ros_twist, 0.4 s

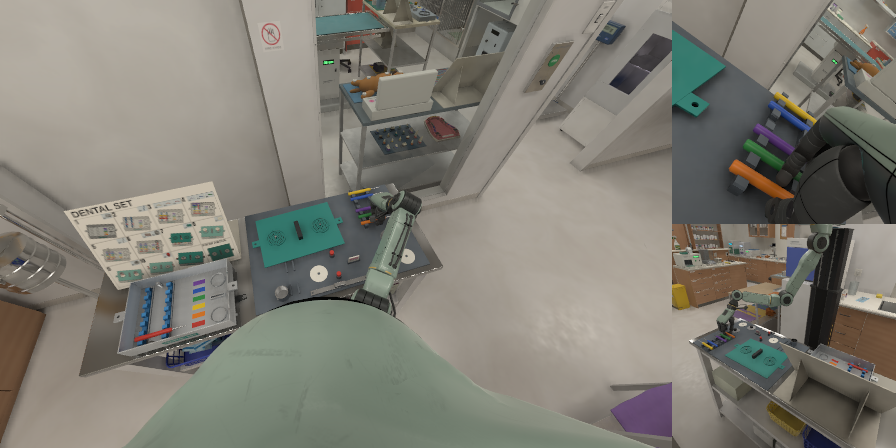R 669 -236 894, 0 0 -100, 99 13 1, 6, tips 19 38 148, 21 74 150, 8 52 89, -13 48 80. Base. Camera 102 -8 1699, 57 -6 -82, -11 -99 0

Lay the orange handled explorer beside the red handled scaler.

twist: {linear: {x: -0.002, y: 0.001, z: -0.001}, angular: {x: 0.00, y: 0.01, z: 0.00}}
gripper: {position: 0.006}
thumb: {thumb_x: 0.000, thumb_y: 0.000, thumb_z: 0.000}
index: {index_x: 0.000, index_y: 0.000, index_z: 0.000}
middle: {middle_x: 0.000, middle_y: 0.000, middle_z: 0.000}
ring: {ring_x: 0.000, ring_y: 0.000, ring_z: 0.000}
cmd_vel: {linear: {x: 0.000, y: 0.000}, angular: {z: 0.000}}
